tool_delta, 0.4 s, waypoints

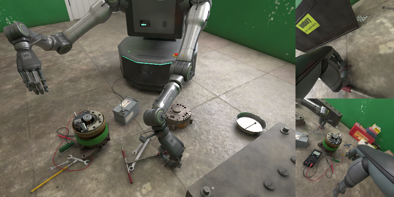R -522 469 737, 1 100 0, 51 0 -86, 114, tips 18 -13 147, 25 124 148, 5 125 149, -15 125 145, -33 123 122. L 74 763 481, -9 99 6, -80 -10 60, 4, tips 21 -40 128, 21 -72 130, 7 -52 88, -12 -48 79, -26 -46 71. Camera 761, -2 62 79, 100 3 0

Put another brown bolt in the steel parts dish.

R500500500 L499500501500500500496t500494500i501507501m500500500r500500500l500500500
